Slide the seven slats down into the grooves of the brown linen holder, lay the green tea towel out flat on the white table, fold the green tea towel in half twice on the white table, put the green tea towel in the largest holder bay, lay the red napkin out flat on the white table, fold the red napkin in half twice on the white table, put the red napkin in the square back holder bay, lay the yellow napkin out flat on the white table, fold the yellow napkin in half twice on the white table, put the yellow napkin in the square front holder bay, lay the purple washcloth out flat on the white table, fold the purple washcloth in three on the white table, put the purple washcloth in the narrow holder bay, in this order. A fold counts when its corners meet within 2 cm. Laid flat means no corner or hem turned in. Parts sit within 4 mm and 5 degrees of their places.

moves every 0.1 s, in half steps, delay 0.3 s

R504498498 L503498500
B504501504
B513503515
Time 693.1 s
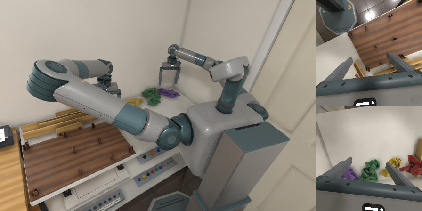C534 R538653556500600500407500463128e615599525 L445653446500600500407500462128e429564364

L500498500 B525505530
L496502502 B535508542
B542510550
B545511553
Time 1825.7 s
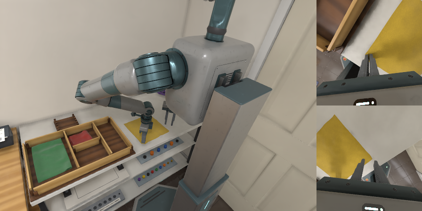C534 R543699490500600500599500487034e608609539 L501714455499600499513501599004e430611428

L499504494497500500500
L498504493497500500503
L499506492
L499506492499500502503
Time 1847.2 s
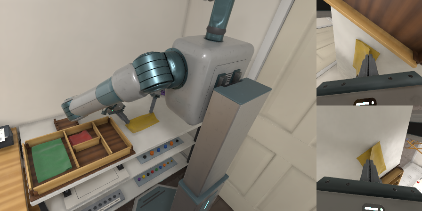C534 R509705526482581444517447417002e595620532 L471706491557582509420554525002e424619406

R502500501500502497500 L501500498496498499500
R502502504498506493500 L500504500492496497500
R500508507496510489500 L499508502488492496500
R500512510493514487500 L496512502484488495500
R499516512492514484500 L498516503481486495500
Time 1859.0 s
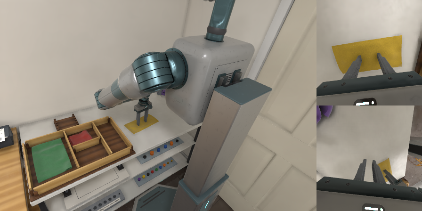C534 R524685566499593463522464409022e593600544 L494715504500600499428499430057e449623436

hold
L496506495499500502496
hold
hold
hold
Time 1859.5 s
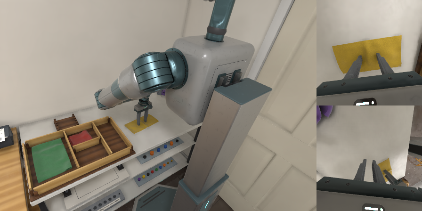C534 R524685566498593463522464409022e593600544 L494715504500600499428499431054e449623436

L498506493497500500496
hold
L498506493499500502497
L498506493499500502500
L496506495499500502497
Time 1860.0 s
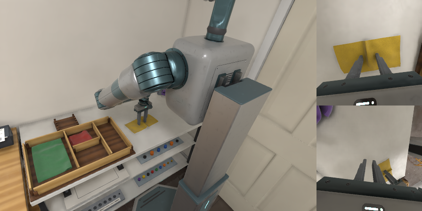C534 R524685566498593463522464409022e593600544 L494715504500600499428499431047e449623436

hold
L496506495499500502496
hold
hold
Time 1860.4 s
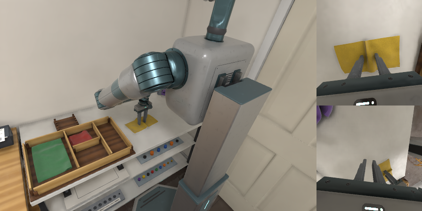C534 R524685566499593463522464409022e593600544 L494715504500600499428499431042e449623436

hold
R500498497 L498506493497500500496
hold
L496506495499500502497
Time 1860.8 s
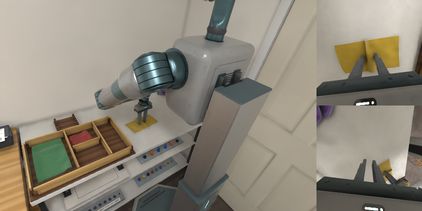C534 R524685566498593463522464409022e593600544 L494715504500600499428499431038e449623436

hold
L496506495499500502497
hold
L498506493499498502496
